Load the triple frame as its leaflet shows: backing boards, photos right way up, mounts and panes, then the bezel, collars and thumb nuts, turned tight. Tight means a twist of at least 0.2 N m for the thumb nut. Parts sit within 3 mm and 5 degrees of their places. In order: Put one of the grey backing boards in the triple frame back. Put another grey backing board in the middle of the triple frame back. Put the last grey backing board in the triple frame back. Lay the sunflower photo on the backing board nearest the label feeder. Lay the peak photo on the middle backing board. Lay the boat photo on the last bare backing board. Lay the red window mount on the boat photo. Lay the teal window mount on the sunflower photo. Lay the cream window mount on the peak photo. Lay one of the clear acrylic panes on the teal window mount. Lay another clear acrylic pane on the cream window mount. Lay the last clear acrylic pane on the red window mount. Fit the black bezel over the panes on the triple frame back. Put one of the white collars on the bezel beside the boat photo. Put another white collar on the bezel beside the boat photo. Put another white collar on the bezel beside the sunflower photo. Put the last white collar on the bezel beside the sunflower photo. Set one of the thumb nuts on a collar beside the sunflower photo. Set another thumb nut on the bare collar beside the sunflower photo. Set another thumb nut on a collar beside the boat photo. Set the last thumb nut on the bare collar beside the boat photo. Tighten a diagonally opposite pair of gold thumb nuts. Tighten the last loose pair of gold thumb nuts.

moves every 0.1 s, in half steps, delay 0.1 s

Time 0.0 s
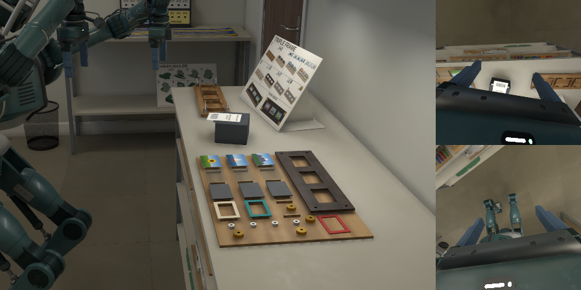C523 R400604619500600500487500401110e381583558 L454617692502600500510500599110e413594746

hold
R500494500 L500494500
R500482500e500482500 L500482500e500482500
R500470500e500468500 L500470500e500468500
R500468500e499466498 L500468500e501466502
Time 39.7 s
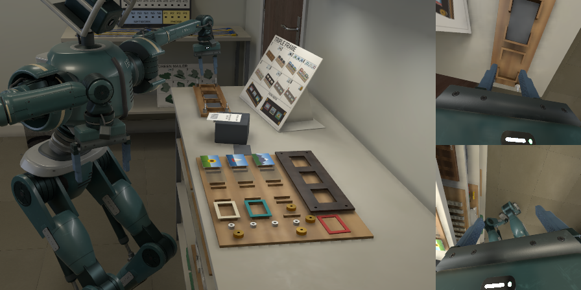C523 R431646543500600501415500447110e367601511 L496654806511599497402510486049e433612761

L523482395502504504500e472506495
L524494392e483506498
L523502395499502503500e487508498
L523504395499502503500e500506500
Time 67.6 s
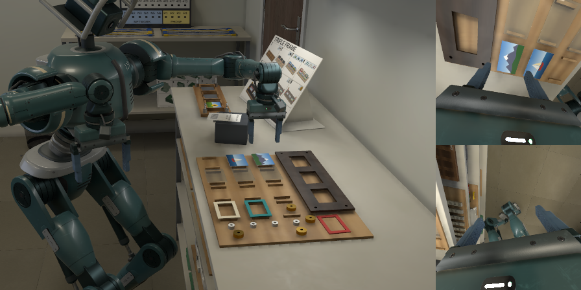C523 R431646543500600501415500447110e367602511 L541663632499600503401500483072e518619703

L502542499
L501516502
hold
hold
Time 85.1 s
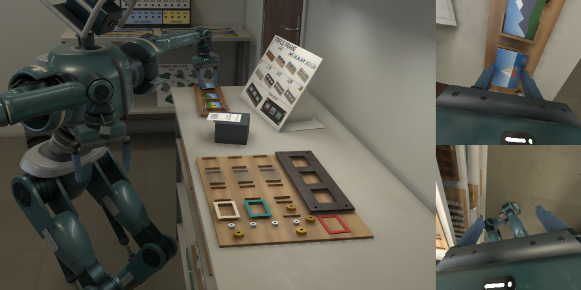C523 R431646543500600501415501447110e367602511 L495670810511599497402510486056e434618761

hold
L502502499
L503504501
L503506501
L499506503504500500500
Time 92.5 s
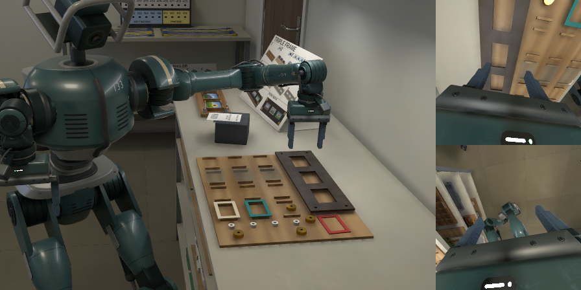C523 R402646494500600500402500479110e331601486 L567650595499600502400499491072e530616656

L526498387499492498500
L526498387499492498500
L526504388500490500500
L526510388499490498500
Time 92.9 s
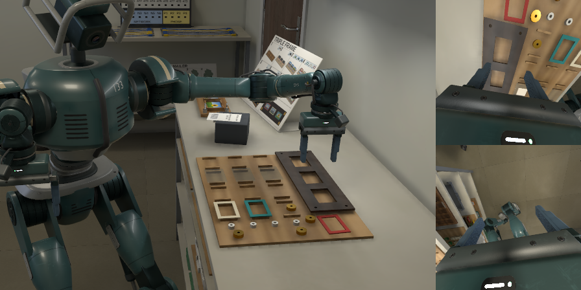C523 R402646494500600500402500479110e331601486 L572649571499600502401499485072e537617633

L528526395499490498500
L525544403499492498500
L519576426
L512598450
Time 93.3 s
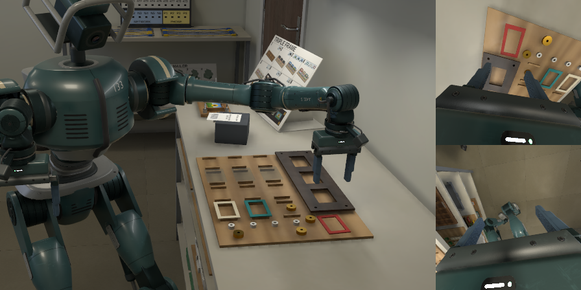C523 R402646494500600500402500479110e331601486 L577654548499600502403499477072e537616609

L507596476
L504572491
L502538499
L501514502
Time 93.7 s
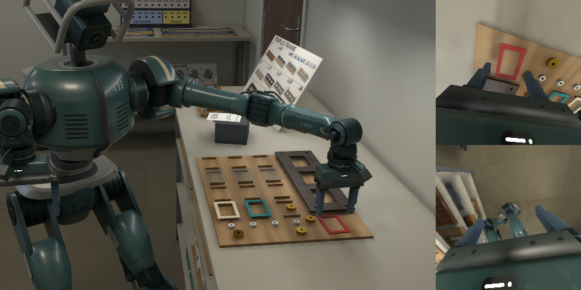C523 R402646494500600500402500479110e331601486 L579672541499600502403500477072e535623602

hold
hold
hold
hold
L500512496500500500492
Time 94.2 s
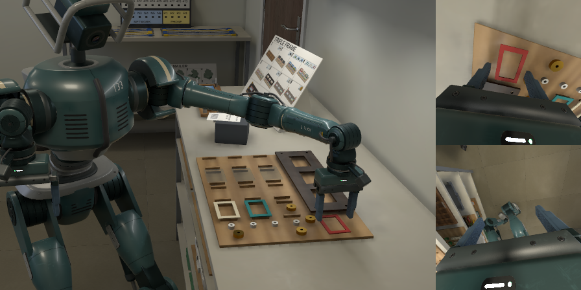C523 R402646494500600500402500479110e331601486 L579673541499600502403500477072e535624603

L501522493
L501520493
L503510496
hold
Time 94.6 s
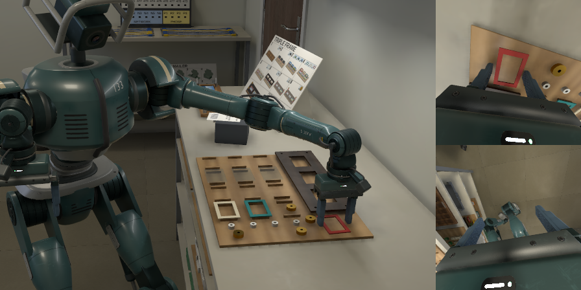C523 R402646494500600500402500479110e331601486 L579677540499600502403500477064e534625601

L500502500
hold
L500500500500500500483
hold
hold
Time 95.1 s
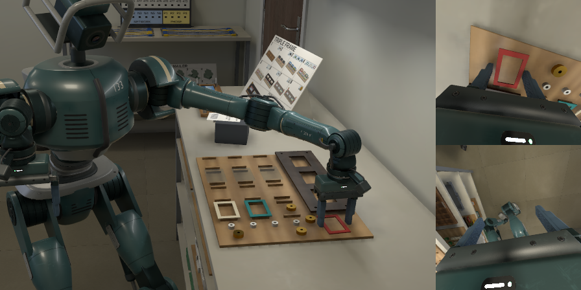C523 R402646494500600500402500479110e331601486 L579677540499600502403500477059e534625601

hold
hold
hold
L498470501
L496440502
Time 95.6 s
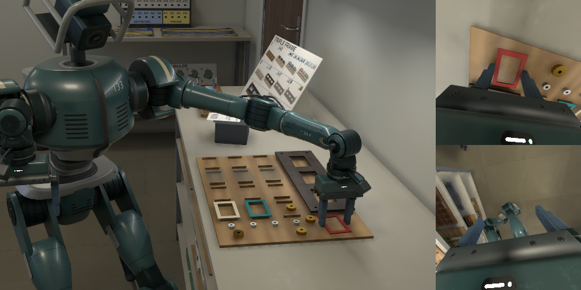C523 R402646494500600500402500479110e331601486 L579677540499600502403500477056e534625601

L498418501
L498420501
L500446500
hold
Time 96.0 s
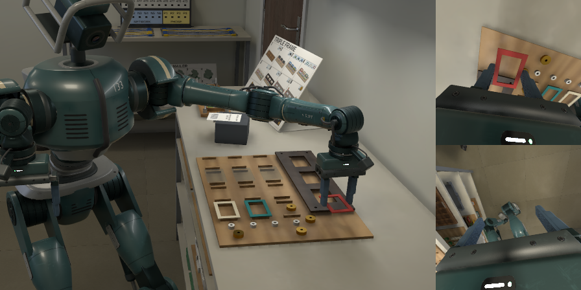C523 R402646494500600500402500479110e331601486 L579661540500600502403500477056e535619601

L500500500
hold
B499501501
B495504509
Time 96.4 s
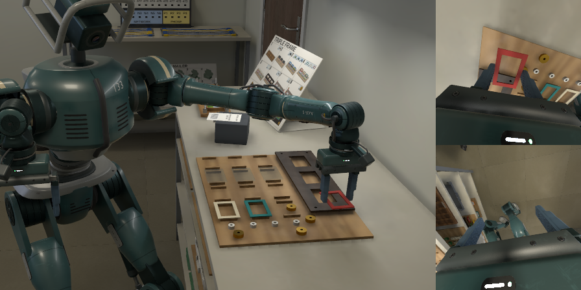C523 R402646494500600500402500479110e331601486 L578660540499600502403500477056e535617600

B487510525
B478517542
B470523556
B464526565
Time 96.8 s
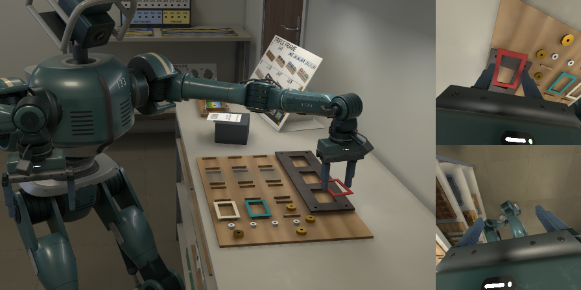C523 R411646501500600500404500470110e338602487 L582660563499600502405500469056e534617615

B462527569
B464526566
B469523559
B475519547
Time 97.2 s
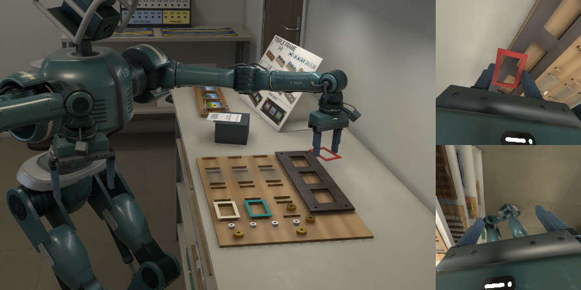C523 R427646523500600500412500453110e359601494 L584660617499600501413500451056e527617658

B484513531
B493505513
hold
hold
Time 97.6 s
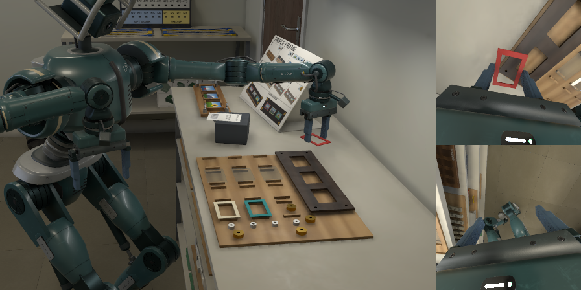C523 R433646532500600500416500446110e369601500 L582660638499600501417500445056e520617679

hold
hold
hold
hold
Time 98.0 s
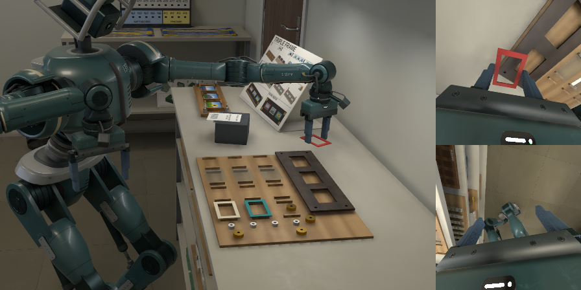C523 R433646531500600500416500446110e369601499 L582660637499600502417500445056e520617678

L497468504
L491442514
L477442542499504498500
L461466571500506500500
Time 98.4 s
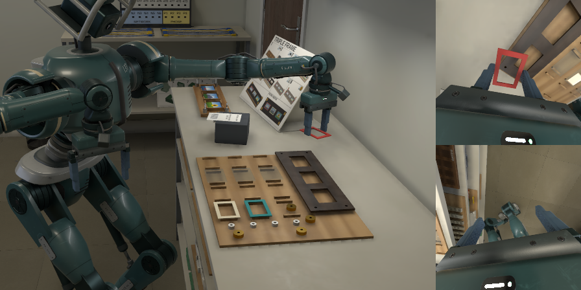C523 R433646531500600500416500446110e369601499 L580652638499600502416500445056e520615679

L452484592500506500500
L448494594500506500500
L448498594500508500500
L448500594500508500500
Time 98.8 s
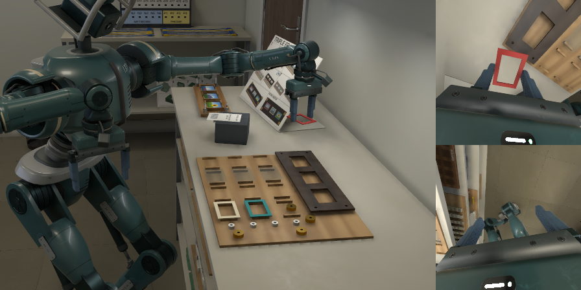C523 R433646531500600500416500446110e369601499 L571649657501600501414501449056e515616700

L448502598499508498500
L446502603500508500500
L448502607500508500500
L448502607500508500500
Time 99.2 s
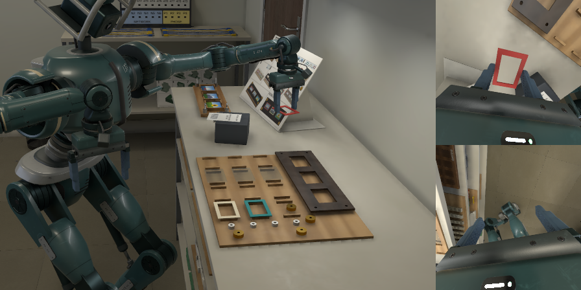C523 R433646531500600500416500446110e369601499 L560649678502600501411502455056e504616720

L446502603499506498500
L445500600499506498500
L445498600499508498500
L446500599500508500500
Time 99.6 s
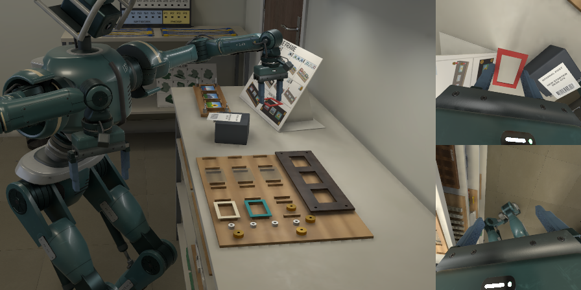C523 R433646531500600500416500446110e369601499 L550649699504600500409504459056e487613737

L447500601500508500500
L449500600499508498500e413484533
L449500600501506497500
L449500600501506497500
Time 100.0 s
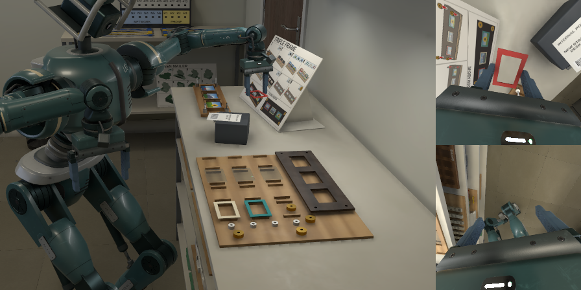C523 R433646531500600500416500446110e369602499 L539649721505600499407505465056e468608746

L448500603500508500500
L447498605500508500500e430496510
L449498604499506498500
L450498606501506497500
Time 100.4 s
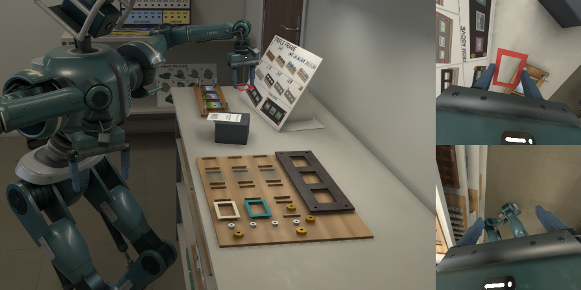C523 R433646531500600500416500446110e369601499 L528649742506600499405506470056e452605749

L449498604501508497500
L447496601501508497500e462504500
L448498598502508499500
L451500599500506500500
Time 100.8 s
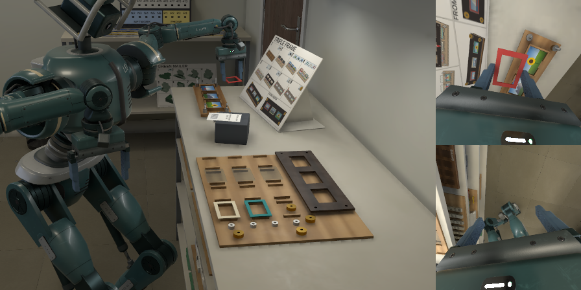C523 R432646531500600500416500446110e369602499 L518649764508600498404508475056e441605750

L451502599500506500500
L451506599501508497500
L451504599501508497500
L450500597501508497500
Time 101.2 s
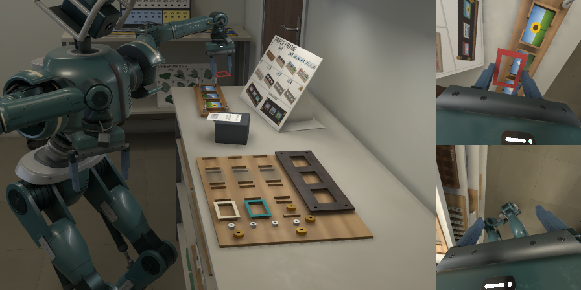C523 R433646531500600500416500446110e369602499 L508649785509600497402509480056e438605750

L456504587502508499500e524506503
L463514574502508499500
L469530557502506499500
L474544545
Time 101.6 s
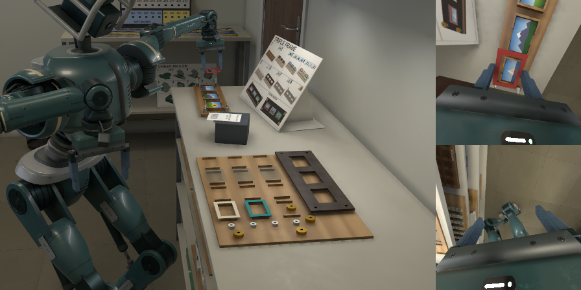C523 R433646531500600500416500446110e369601499 L499651803511599496402510485056e442606750

L483556532
L490562524
L493560513
L497550504
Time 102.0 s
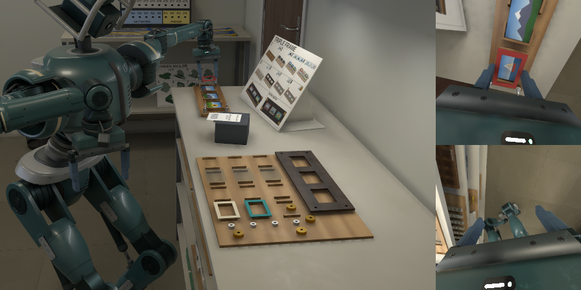C523 R433646531500600500416500446110e369601499 L495663809511599497402510486056e445611750

L500530500
L500510500
hold
hold
hold
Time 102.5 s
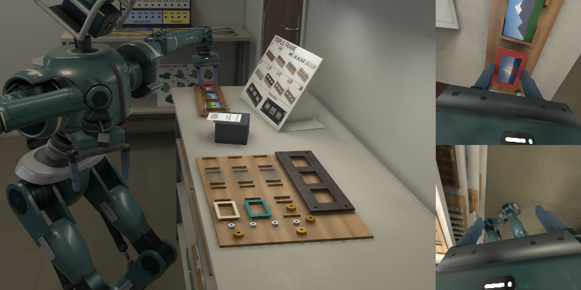C523 R433646531500600500416500446110e369601499 L495668809511599497402510486056e445614750

hold
L502500499
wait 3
L500504504
L498508510
L500508509
L500506504
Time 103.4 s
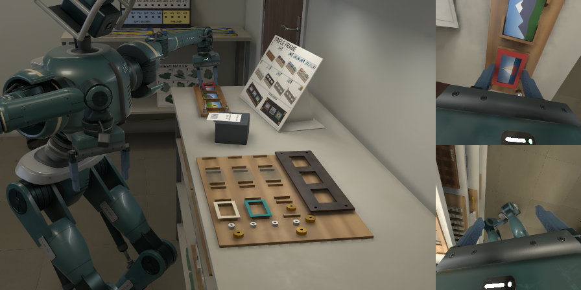C523 R433646531500600500416500446110e369601499 L495669810511599497401510486056e447614750

L501508502
L500510500
L501508502503500501500
L499506503505498502500
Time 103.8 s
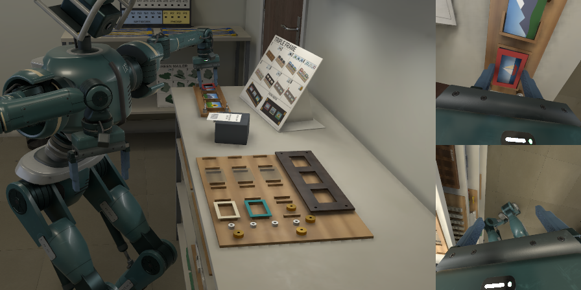C523 R433646531500600500416500446110e369601499 L495671811511599497402510486056e448615750

L496506502508498507500
L496508500507500512500
L497510499503500514500
L499512498499500514500
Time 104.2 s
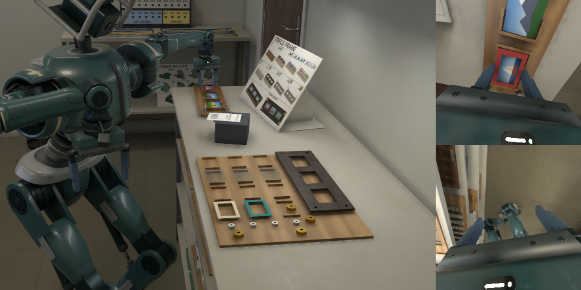C523 R432646531500600500416500446110e369601499 L495672811506600502401506486056e446614750

hold
hold
hold
L499494498
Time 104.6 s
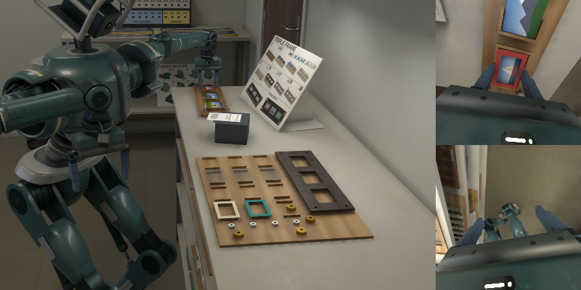C523 R432646531500600500416500446110e369601499 L495673811501600502401502486056e449614750

L499482498
L502482499498500496500
L500490500496500493500
L500498500494500489500
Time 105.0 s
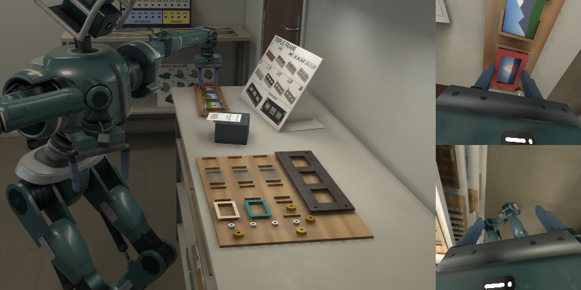C523 R433646531500600500416500446110e369601499 L495670811502600501401502486056e449613750

L502498499496500488500
L500498500496500488500
L500498500495500491500
L502498499497500495500
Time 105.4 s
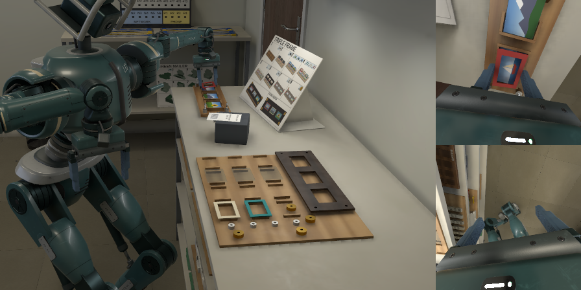C523 R433646531500600500416500446110e369601499 L495669811509600498401509486056e448614750

hold
hold
hold
L498504501
L498506501
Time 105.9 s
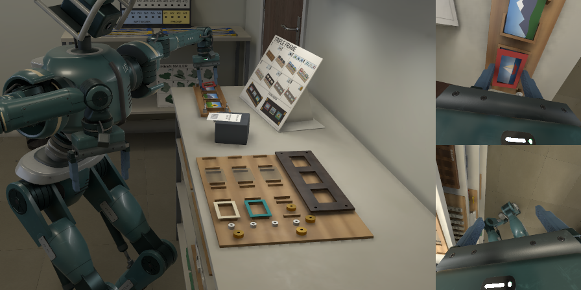C523 R433646531500600500416500446110e369601499 L495669810511599497402510486056e447614750

L498508501
L500508500
L500508500503500501500
L499506503508500502500
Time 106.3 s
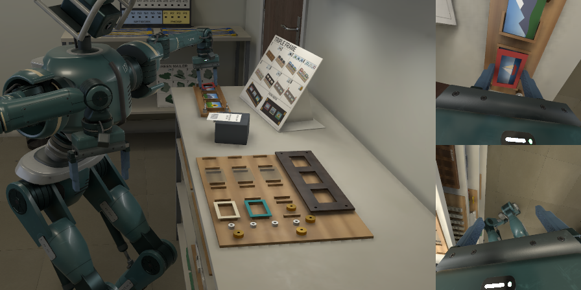C523 R433646531500600500416500446110e369601499 L495671811511599497402510486056e447614750

L496506502508500507500
L495508498507500512500e503502501
L499512498501500515500e521506498
L502512499499500514500
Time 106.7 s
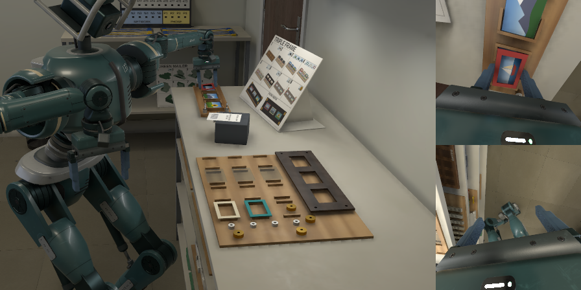C523 R433646531500600500416500446110e369601499 L495672811506600502401506486056e446615750

hold
hold
L500502500
hold
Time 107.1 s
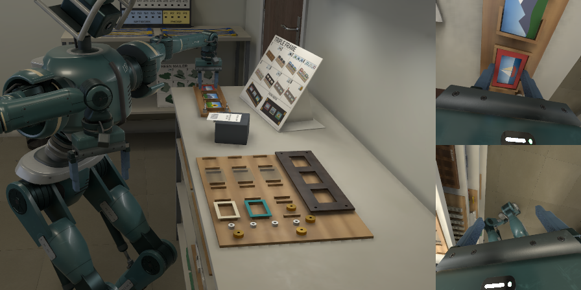C523 R433646531500600500416500446110e369601499 L495673811499600502401500486056e450615750

L500502500500500500515
L500502500500500500508
hold
hold
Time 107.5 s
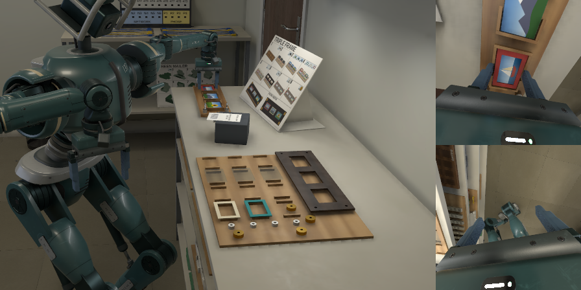C523 R433646531500600500416500446110e369601499 L495674811499600502401500486064e450615750

hold
L500480500
L498450496
L503420485
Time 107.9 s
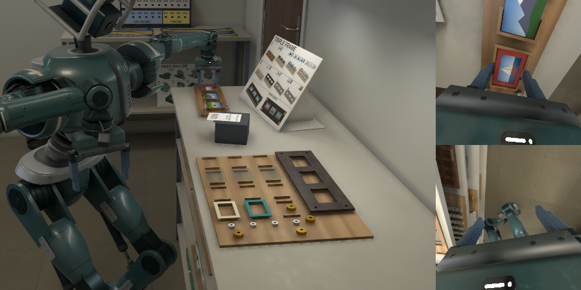C523 R433646531500600500416500446110e369601499 L495671811500600502401500486064e450614750

L511406469500500500508
L518414445
L518436420
L518462402e439494496
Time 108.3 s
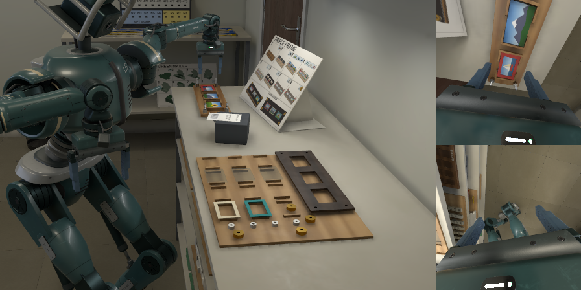C523 R433646531500600500416500446110e369601499 L497653802500600502401500486072e444606750

L519482392
L521496387
L520500385498498501500
L520500385
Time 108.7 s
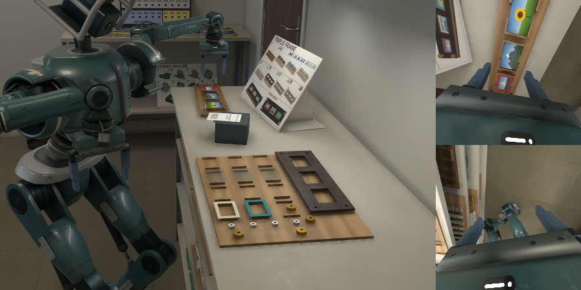C523 R433646531500600500416500446110e369601499 L501650780499600503401500486072e433605749

L522500384e490504498
L525500385e498510501
L525500382
L525500382
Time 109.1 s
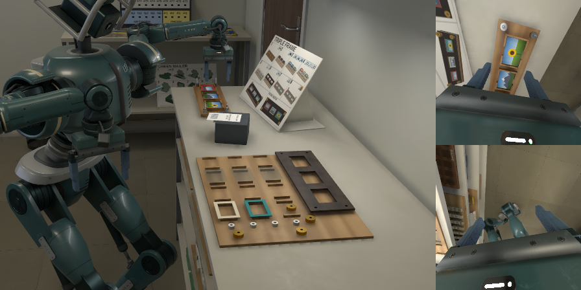C523 R433646531500600500416500446110e369602499 L505649756499600503401500485072e430605749

L525500382
L526500384
L525502385e546502505
L521502387e552504504
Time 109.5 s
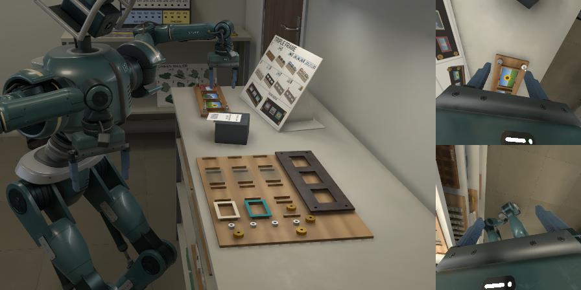C523 R433646531500600500416500446110e369601499 L510649732499600503401500485072e436604750

L520502389e560504502
L523502395e570504499
L526502396e583508494
L525502394499498498500e591512488
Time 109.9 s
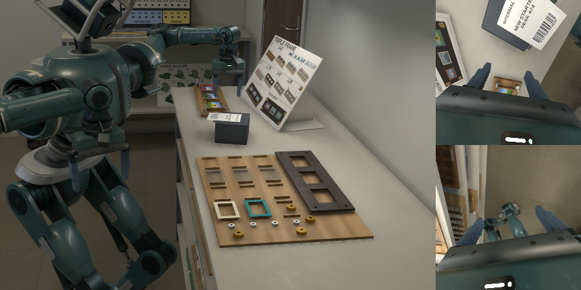C523 R433646531500600500416500446110e369602499 L514650709499600502401500485072e449605749

L523500390e599520481
L519498388
L517498384
L515500388
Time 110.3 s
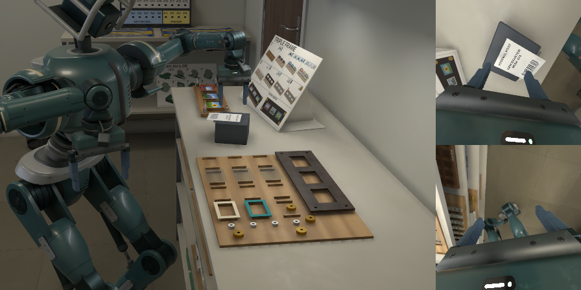C523 R433646531500600500416500446110e369601499 L518649686500600502401500484072e470608745

L518500389498500501500
L518500390
L515498388
L511498385
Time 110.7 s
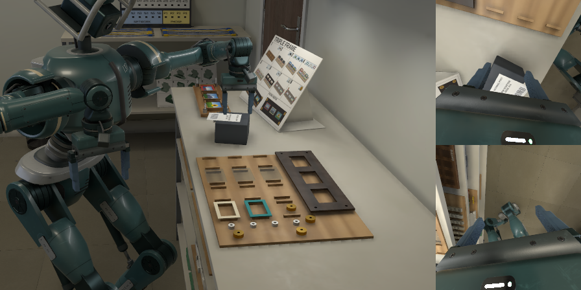C523 R433646531500600500416500446110e369601499 L521649662499600502401500484072e493614732

L511500381e583516397
L512504382e568494402
L512504387e555472407
Re500496500 L511500390e543464407
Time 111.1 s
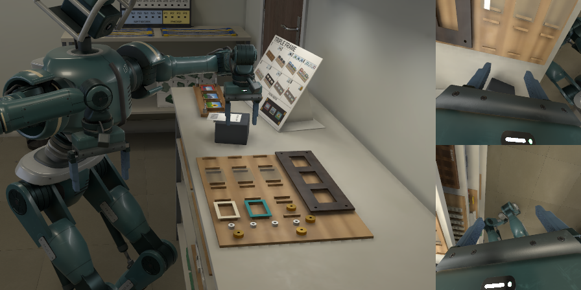C523 R433646531500600500416500446110e369602499 L523650637499600502401500484072e510617710

L510498388e538474401
L510498388e529470398
L510496388e521468400
L512496387
